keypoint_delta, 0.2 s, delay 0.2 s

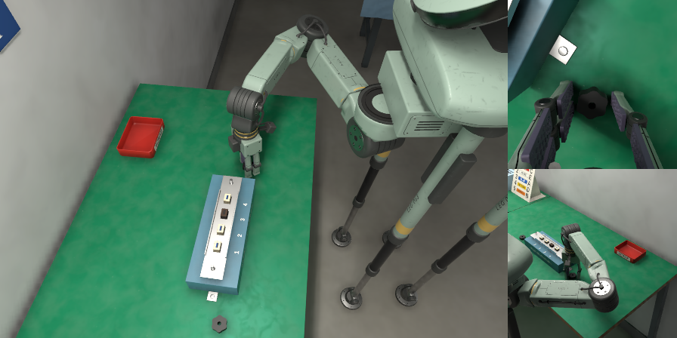R -31 835 613, 0 100 0, -45 0 89, 46. Base. Camera 857, -1 81 58, 100 2 0

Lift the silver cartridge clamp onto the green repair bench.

R500486500502501496499501504 B500500500
